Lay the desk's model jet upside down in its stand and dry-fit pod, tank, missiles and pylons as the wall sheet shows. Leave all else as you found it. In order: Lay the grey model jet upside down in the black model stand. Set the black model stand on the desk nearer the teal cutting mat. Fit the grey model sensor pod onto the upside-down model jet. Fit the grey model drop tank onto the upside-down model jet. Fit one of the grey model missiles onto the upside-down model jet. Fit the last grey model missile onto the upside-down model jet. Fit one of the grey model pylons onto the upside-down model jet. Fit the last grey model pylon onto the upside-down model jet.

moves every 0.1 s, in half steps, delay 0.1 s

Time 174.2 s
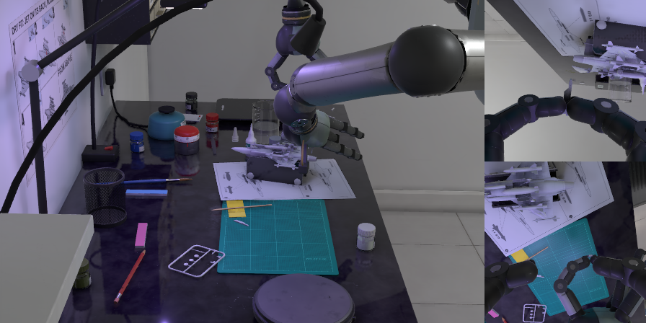C524 R534626621509599494596490473045t500468629i523601631m500530631r477602629e570537685 L540649604525561575405501531000t500510629i523407637m500493631r477407636e565572492

R505488491498500499500e506486487 L500490506522524529500
R505488493 L500492506522522527500e497504501
R505488493 L500492506522522527500
R505488493 L499494508524522529500
R506490494 L499494508524522529500
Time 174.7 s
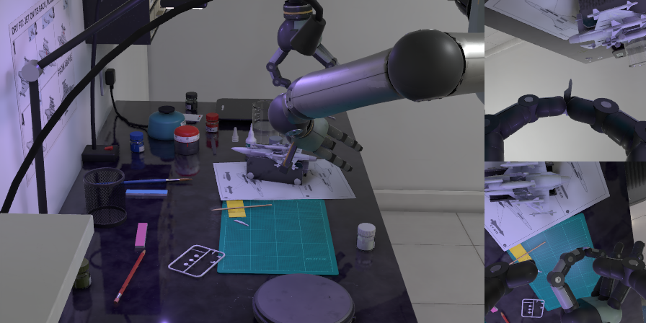C524 R534623619509599494596489473045t500468629i523601631m500530631r477602629e571534684 L540647606528551581419468548000t500510629i523407637m500493631r477407636e565573492

R506490494499500497500 L502492507524520529500
R504490495 L502492507524520529500
R502490494 L502494505524518529500
R502492494 L502494507523518531500
R505492493 L500492506525516532500
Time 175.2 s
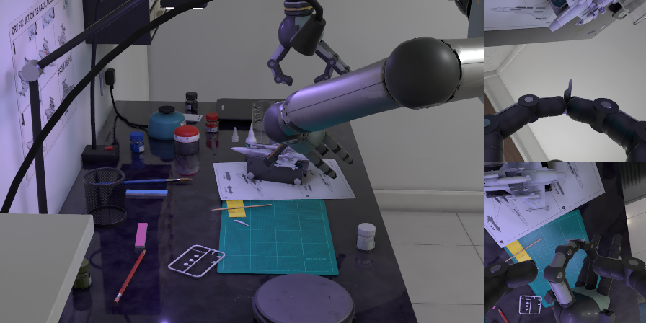C524 R535621617511599493596488473045t500468629i523601631m500530631r477602629e571533682 L540645608531541586442436551000t500510629i523407637m500493631r477407636e564576492

R505492493498500499500 L499490508526516530500
R505494493 L500492506526516530500
R505496493 L502492507525514532500
R505498491 L500492506525512532500
R507502492 L500492506525512532500
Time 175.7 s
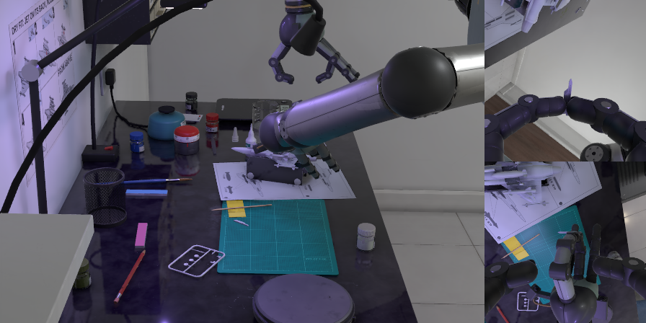C524 R535620615511599492596487473045t500468629i523601631m500530631r477602629e571533681 L539643610534530589473412539000t500510629i523407637m500493631r477407636e564580493

R505506493498502499500 L500492506525512532500
R504512495 L501492509525510532500
R506524496 L500496506515506518500
R508540494
R509552493
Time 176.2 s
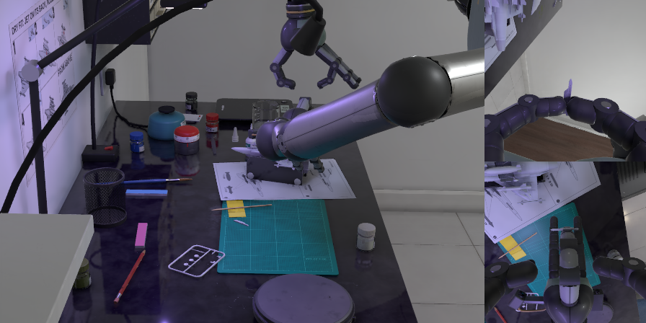C524 R537624613511599492595487473045t500468629i523601631m500530631r477602629e569536681 L539641611535521591498403524000t500510629i523407637m500493631r477407636e563583494

R508556494 L504498501500500500500
R506536496
L502498501
hold
hold
